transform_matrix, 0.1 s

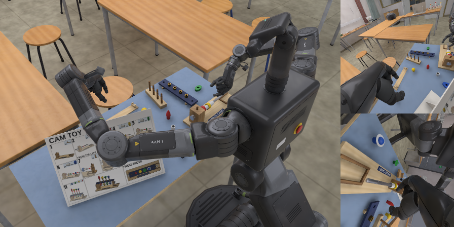R 400 -198 858, 51 60 -62, -84 52 -19, 29, tips 15 16 124, 15 77 125, 6 44 74, -10 40 66, -22 39 60. L 537 329 1051, -22 -26 -94, -77 64 0, 23, tips 15 -21 124, 15 -73 125, 6 -43 74, -10 -40 66, -22 -39 60. Base. Camera -320 740 1878, 52 -46 -72, -67 -74 0
right matrix: -0.206 -0.836 0.509 0.400 -0.611 0.516 0.601 -0.198 -0.765 -0.187 -0.617 0.858; gripper: 0.029; thumb: 0.015 0.016 0.124; index: 0.015 0.077 0.125; middle: 0.006 0.044 0.074; ring: -0.010 0.040 0.066; little: -0.022 0.039 0.060
left matrix: -0.603 -0.767 -0.220 0.537 -0.721 0.642 -0.261 0.329 0.341 0.001 -0.940 1.051; gripper: 0.023; thumb: 0.015 -0.021 0.124; index: 0.015 -0.073 0.125; middle: 0.006 -0.043 0.074; ring: -0.010 -0.040 0.066; little: -0.022 -0.039 0.060
base: 0.000 0.000 0.000

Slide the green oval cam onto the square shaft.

right matrix: -0.365 -0.783 0.504 0.410 -0.578 0.615 0.537 -0.201 -0.730 -0.095 -0.677 0.860; index: 0.015 0.076 0.125; ring: -0.010 0.040 0.065; little: -0.021 0.039 0.060
left matrix: -0.603 -0.767 -0.220 0.537 -0.721 0.642 -0.261 0.329 0.342 0.001 -0.940 1.051; middle: 0.006 -0.044 0.073; little: -0.021 -0.039 0.059
